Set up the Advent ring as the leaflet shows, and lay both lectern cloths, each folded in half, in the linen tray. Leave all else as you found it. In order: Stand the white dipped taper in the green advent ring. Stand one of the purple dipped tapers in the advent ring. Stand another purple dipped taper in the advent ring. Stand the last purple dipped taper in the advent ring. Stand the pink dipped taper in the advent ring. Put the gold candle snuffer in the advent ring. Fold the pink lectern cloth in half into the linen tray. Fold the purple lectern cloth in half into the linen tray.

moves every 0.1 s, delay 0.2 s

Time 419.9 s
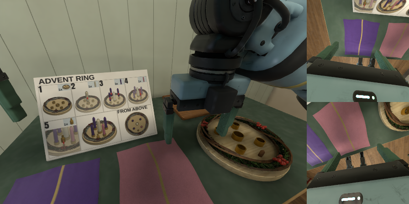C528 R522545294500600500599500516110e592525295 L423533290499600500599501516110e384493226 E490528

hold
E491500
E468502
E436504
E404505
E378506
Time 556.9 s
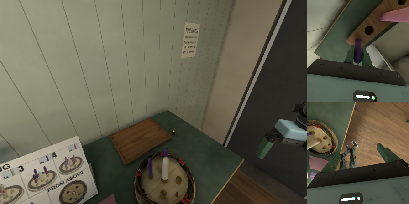C528 R598581303500600500595500469110e644546243 L320641317500600500593500464021e361559257 E500529

L500480500e497489495
L500481499
L500480500
L500478500
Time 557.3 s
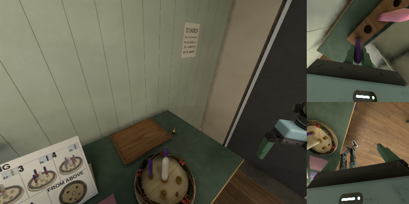C528 R598581303500600500595500469110e644546243 L320634316500600500593500464021e360556255 E500529

L500467500
L499455499
L500449500
L500453500
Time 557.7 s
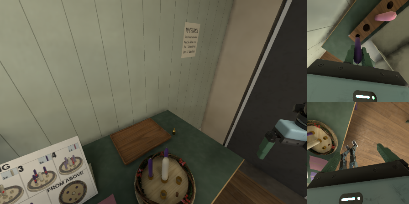C528 R598581303500600500595500469110e644546243 L320621316500600500593500464021e358552251 E500529

L500472500
L499491500
hold
hold
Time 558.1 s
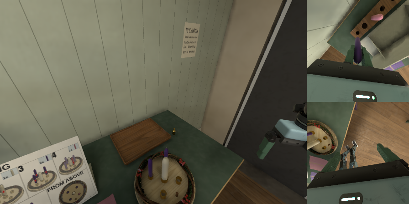C528 R598581303500600500595500469110e644546243 L320605316500600500593500464021e357548249 E500529

hold
hold
L501478501
L501456501e502485502
L501448500
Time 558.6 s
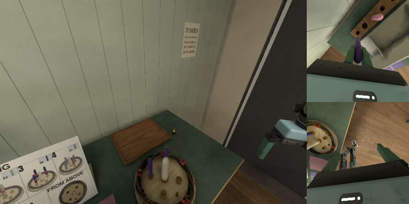C528 R598581303500600500595500469110e644546243 L320604316500600500593500464021e358548249 E500529

L502449499
L507455501
L514461503
L527471505499501500500
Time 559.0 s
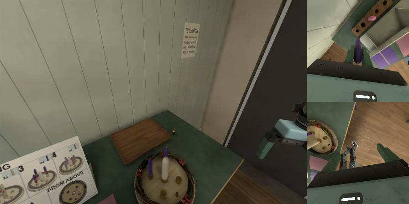C528 R598581303500600500595500469110e644546243 L321582316500600500593500464021e359542251 E500529

L539478507499503500500
L546483508500503500500e499496494
L548486508500502500500e500495496
L550489507500503499500e500496499
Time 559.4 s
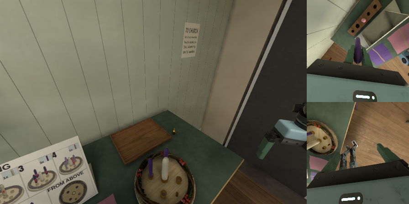C528 R598581303500600500595500469110e644546243 L334570319499600500592501461021e359538250 E500529

L551495507500503499500e500498502
L551498506500503499500e501499503
L551499505500503499500e502497504
L551500505500504499500e504495507
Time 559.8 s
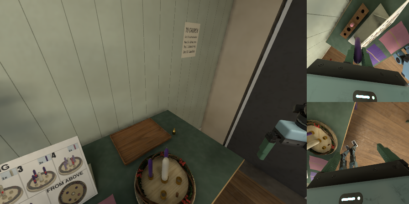C528 R598581302500600500595500469110e644546243 L356565321499600500591501458021e359536249 E500529

L551502505499504499500e505495511
L552500506500503499500e506492512
L553502506500503499500e508492516
L552498506500504499500e510490517
